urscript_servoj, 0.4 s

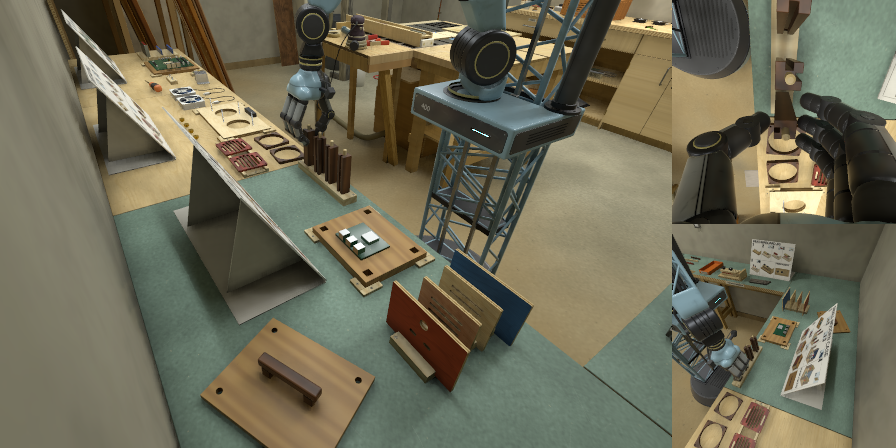R joints 26 19 3 133 1 26 -26, 498 -178 122, 5 0 -100, 100 4 5, 34, tips 0 -30 176, 30 28 178, 0 28 178, -30 28 178. Torso joints 546. Base. Camera 949 692 554, -42 -67 -62, -85 52 2
servoj([0.4507, 0.3342, 0.0573, 2.3143, 0.0090, 0.4487, -0.4463])
rq_move(197)
set_thumb([0.000, -0.030, 0.176])
set_index([0.030, 0.028, 0.178])
set_middle([0.000, 0.028, 0.178])
set_ring([-0.030, 0.028, 0.178])
set_torso([0.546])
set_base([0.000, 0.000, 0.0000])

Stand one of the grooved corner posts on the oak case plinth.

servoj([0.4502, 0.3369, 0.0571, 2.3149, 0.0088, 0.4432, -0.4458])
rq_move(196)
